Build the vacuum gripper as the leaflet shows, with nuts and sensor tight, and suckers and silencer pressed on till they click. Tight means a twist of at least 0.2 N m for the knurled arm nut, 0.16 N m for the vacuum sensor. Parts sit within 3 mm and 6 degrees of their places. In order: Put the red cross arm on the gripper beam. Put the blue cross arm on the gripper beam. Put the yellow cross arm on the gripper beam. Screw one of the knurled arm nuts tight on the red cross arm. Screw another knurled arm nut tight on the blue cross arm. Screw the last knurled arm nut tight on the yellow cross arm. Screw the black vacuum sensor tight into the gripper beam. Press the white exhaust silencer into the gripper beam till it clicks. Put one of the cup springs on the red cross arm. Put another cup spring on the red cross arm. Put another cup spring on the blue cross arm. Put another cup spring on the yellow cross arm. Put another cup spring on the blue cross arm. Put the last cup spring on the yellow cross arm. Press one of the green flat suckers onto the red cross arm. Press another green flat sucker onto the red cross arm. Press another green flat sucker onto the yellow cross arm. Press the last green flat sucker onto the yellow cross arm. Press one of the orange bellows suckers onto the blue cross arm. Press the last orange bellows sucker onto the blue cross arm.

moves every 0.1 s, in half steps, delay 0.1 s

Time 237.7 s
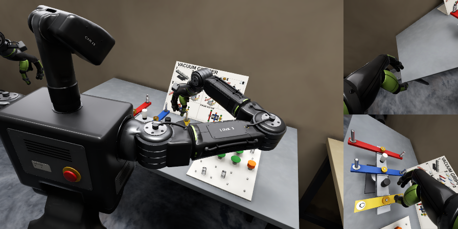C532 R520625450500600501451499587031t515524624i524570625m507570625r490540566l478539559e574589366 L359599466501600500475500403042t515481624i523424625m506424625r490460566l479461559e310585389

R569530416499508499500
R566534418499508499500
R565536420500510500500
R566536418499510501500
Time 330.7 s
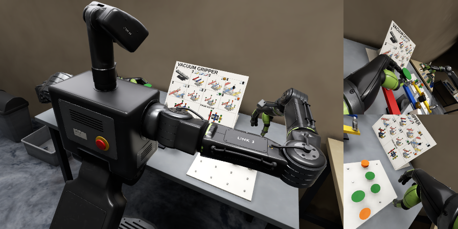C532 R601628435500600500485500599054t515512624i524581625m507582625r490540566l478539559e581588342 L476624505572510431431499428004t515467624i516441625m507455563r490457555l478458551e363624476

hold
hold
hold
L500500497499500502500t502482494i503517494
L498504496497500500500t502481493i503518493
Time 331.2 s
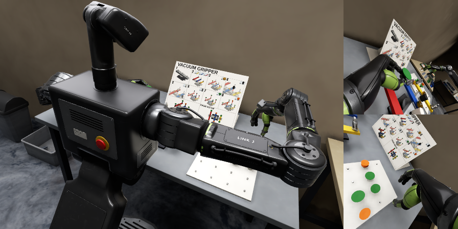C532 R601628435500600500485500599054t515512624i524581625m507582625r490540566l478539559e581588342 L476625505572510431431499428004t515467624i516441625m507455563r490457555l478458551e364624476

L497506498497500500500t502480493i503519493
L497508498497500500500
L498508496
L497508498
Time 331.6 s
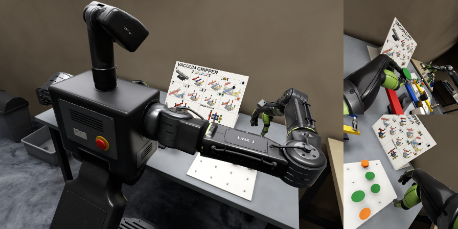C532 R601628435500600500485500599054t515512624i524581625m507582625r490540566l478539559e581588342 L476627504572509431431497428003t516467624i516441626m507455563r490457555l478458551e363625476

L498508499
L498508499
L498508499
L497508500
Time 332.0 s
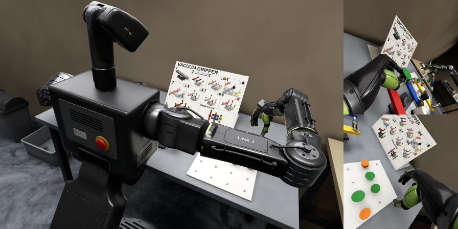C532 R601628435500600500485500599054t515512624i524581625m507582625r490540566l478539559e581588342 L476629504572509431431497428003t516466624i516441626m507455563r490457555l478458551e364626475

L497508500
L498506499
L498506499
L498504499
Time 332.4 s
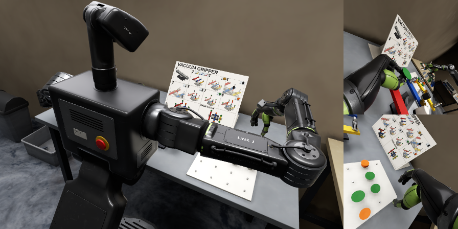C532 R601628435500600500485500599054t515512624i524581625m507582625r490540566l478539559e581588342 L476631505572509431431497428003t516466624i516441626m507455563r490457555l478458551e364627475

L497504498
L497506498
L498506499
L498506499
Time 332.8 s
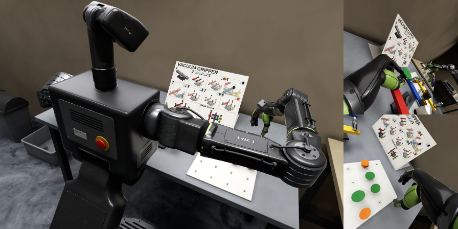C532 R601628434500600500485500599054t515512624i524581625m507582625r490540566l478539559e581588342 L476632505572508431431498428003t516466624i516441626m507455563r490457555l478458551e365627475

L498506499
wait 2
L498500499
L498496499
L498494499
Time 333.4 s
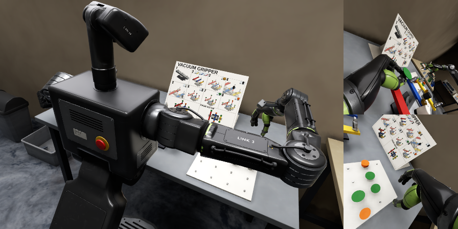C532 R601628434500600500485500599054t515512624i524581625m507582625r490540566l478539559e581588342 L476632505572509431431498428003t516467624i516441626m507455563r490457555l478458551e365627475

L497492498
L497492498
Li504520492
L498494499
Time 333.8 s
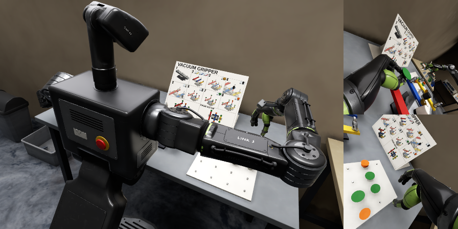C532 R601628435500600500485500599054t515512624i524581625m507582625r490540566l478539559e581588342 L476631505572509431431497428003t515466624i516440626m507455563r490457555l478458551e364627475

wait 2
L498494499t502486495i501515494
L498496499t501495499i500505499
L498498499t500501500i500499500
Lt500503500i501497500
Lt500505500i500495500
Lt500511500i499488499m500501505r500502504l501502503
Lt500508500i498489499m500501506l500501503
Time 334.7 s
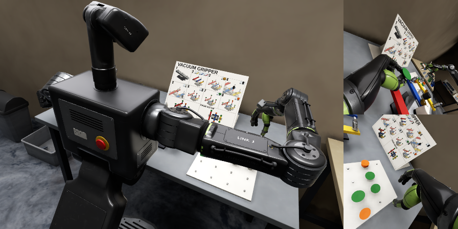C532 R601628434500600500485500599054t515512624i524581625m507582625r490540566l478539559e581588342 L476631505572509431431497428010t514471624i517436626m507455563r490457556l478458551e364627475

Li498494499m500500506r500502507l501502506
Li499499500m500500506r500500504l500501503
L494498501m500500505r500500502
L478498516m500501504r500500502l500500502e499506494
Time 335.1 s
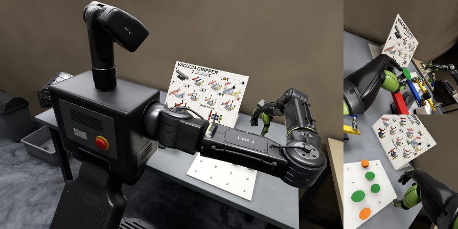C532 R601628435500600500485500599054t515512624i524581625m507582625r490540566l478539559e581588342 L476631505572509431431497428020t514478624i515428625m507456571r490459562l478460556e364627475

L460496535i500501500m500500502e497506493
L447494546t501500500r500500502e494496498
L442490547r500500502l501500502e494494498
L439484533507500507500e485486497
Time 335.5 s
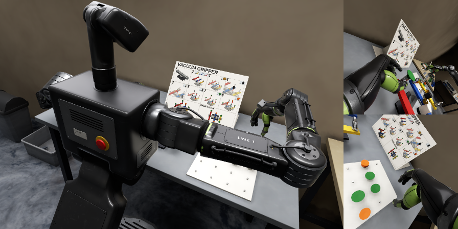C532 R601628435500600500485500599054t515512624i524581625m507582625r490540566l478539559e581588342 L467630513572509431431497428020t515478624i515428625m507456574r490459564l478460558e363627474

L441478517517502517500
L442470502524502522500r500501501
L442466495527502524500
L440466491527502527500
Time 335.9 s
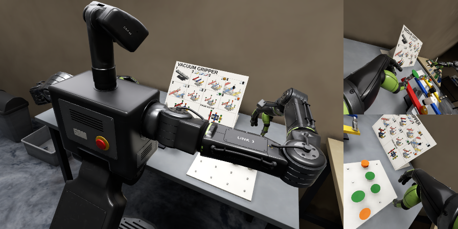C532 R601628435500600500485500599054t515512624i524581625m507582625r490540566l478539559e581588342 L455626516569526433431498428020t515478624i515429625m507456574r490460566l479461560e355617473

L440466491527502527500
L443466491527502527500
L445466490527502527500
L444466492528502525500
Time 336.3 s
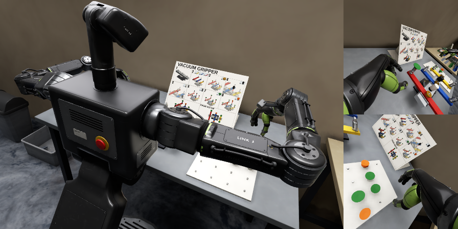C532 R601628435500600500485500599054t515512624i524581625m507582625r490540566l478539559e581588342 L442620515560553440430498428020t515478624i515429625m507456574r490460566l479461560e346601468

L443466491528502525500
L441468490527502527500
L441468490527502527500
L444468489527502527500e482430460
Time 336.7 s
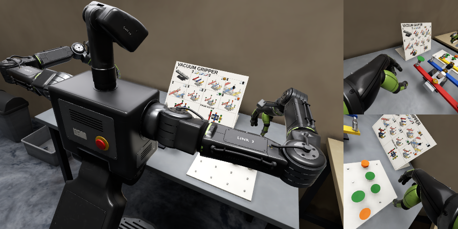C532 R601628435500600500485500599054t515512624i524581625m507582625r490540566l478539559e581588342 L429614514547575454430500429020t515478624i515429625m507456574r490460566l479461560e340584461

L444466489527502527500e486440458
L444468489527502527500e488438452
L444470489527502527500e492438450
L445470490527502527500e495446449
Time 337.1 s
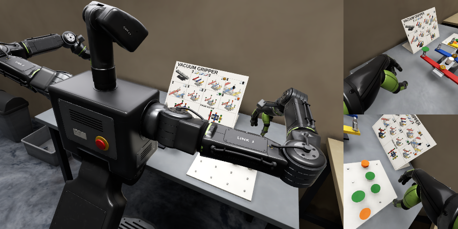C532 R601628435500600500485500599054t515512624i524581625m507582625r490540566l478539559e581588342 L416608512529591471429500430020t515478624i515429625m507456574r490460566l479461560e338570450

L445470490526502526500e495452445
L445470487526502526500
L447472489526502526500
L457476491522502521500
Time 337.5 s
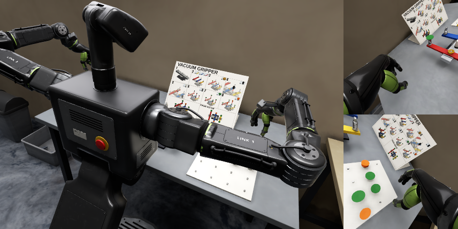C532 R601628434500600500485500599054t515512624i524581625m507582625r490540566l478539559e581588342 L404602510510599490428500430020t515478624i515429625m507456574r490460566l479461560e337561438

L469484495516502516500
L482492497
hold
L499500502500500500500
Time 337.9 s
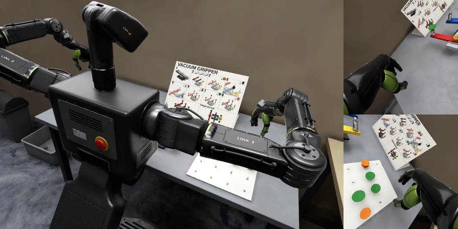C532 R601628434500600500485500599054t515512624i524581625m507582625r490540566l478539559e581588342 L398599510500600500427500431020t515478624i515429625m507456574r490460566l479461560e337559433

hold
B499500501
L500498500 B492501507
B479502520
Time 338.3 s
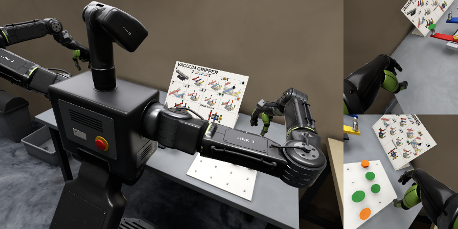C532 R600629435500600500485500599054t515512624i524581625m507582625r490540566l478539559e580588342 L397600509500600499428500431020t515478624i515429625m507456574r490460566l479461560e336559431

B465503533
B454503542
B449503546
B451503545
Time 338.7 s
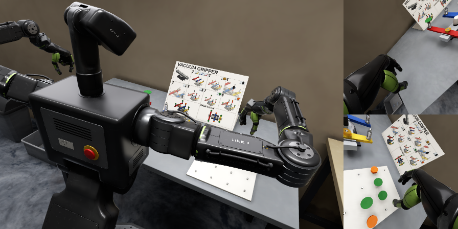C532 R584628435500600501473500596054t515512624i524581625m507582625r490540566l478539559e576588340 L373599485501600500437500423020t515478624i515429625m507456574r490460566l479461560e323559401

B459503538
B471503527
B485501514
hold
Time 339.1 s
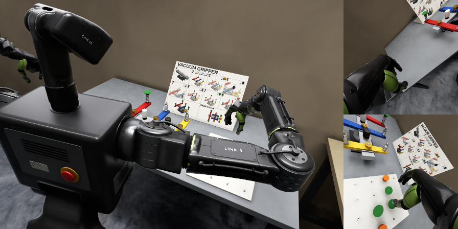C532 R573628434501600501465499594054t515512624i524581625m507582625r490540566l479539559e573588341 L358599465501600500443501418020t515478624i515429625m507456574r490460566l479461560e315559379

hold
hold
hold
hold
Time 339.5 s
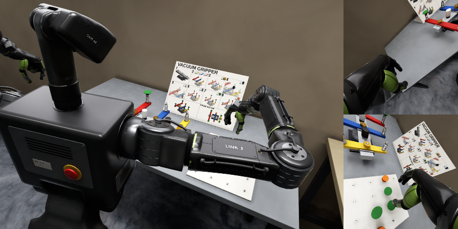C532 R574629436500600500465500594054t515512624i524581625m507582625r490540566l478539559e573588340 L359599467500600500443500418020t515478624i515429625m507456574r490460566l479461560e315559379

hold
hold
hold
R498518507500508500500
